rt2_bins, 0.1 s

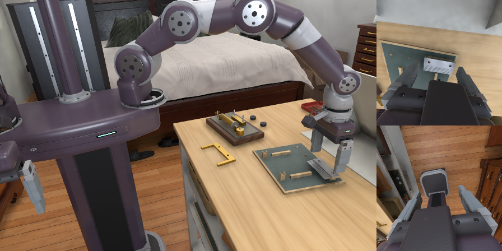R 336 -113 184, 0 0 -100, 0 -100 0, 94. L 299 636 59, 0 -1 -100, 99 -15 0, 93. Base. Camera 774 93 505, -85 26 -45, 33 94 -7

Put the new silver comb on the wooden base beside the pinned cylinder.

0 128 128 128 128 128 128 0 128 128 123 128 128 128 2 128 128 128
